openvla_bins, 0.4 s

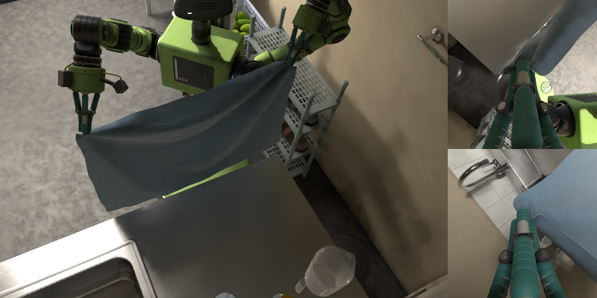R -336 -51 975, -11 97 21, -25 -23 94, 4. L 185 -248 1132, -41 86 32, -86 -24 -45, 4. Camera 2169, 5 -54 -84

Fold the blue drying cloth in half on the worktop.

128 128 128 128 128 128 5 128 128 128 128 128 128 5
